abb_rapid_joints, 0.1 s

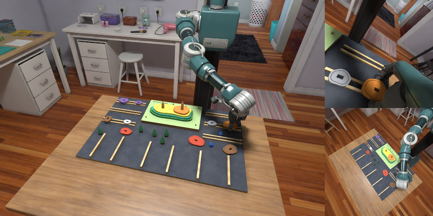R joints 79 -11 -97 34 119 -99 -124, 516 133 34, 0 0 -100, -98 21 0, 43, tips 15 18 124, 23 75 126, 6 76 125, -10 42 57, -22 42 51. Torso joints 614. Camera 1282 -30 667, -78 -17 -60, -21 98 0
MoveAbsJ [78.9,-10.8,-97.4,33.7,118.6,-98.6,-123.6], vmax, fine, tool0;
g_MoveTo 42.7;
Set_thumb [15.0,17.8,124.4];
Set_index [23.5,74.8,125.5];
Set_middle [6.4,76.0,124.9];
Set_ring [-9.8,42.0,56.5];
Set_little [-21.8,41.6,50.7];
Set_torso [614.1];

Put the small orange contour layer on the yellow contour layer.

MoveAbsJ [79.7,-10.2,-96.7,34.8,118.8,-99.1,-122.7], vmax, fine, tool0;
g_MoveTo 28.0;
Set_thumb [16.1,30.7,122.4];
Set_index [22.7,67.8,124.6];
Set_middle [6.3,68.9,123.2];
Set_ring [-10.6,42.6,55.8];
Set_little [-21.4,41.6,50.6];
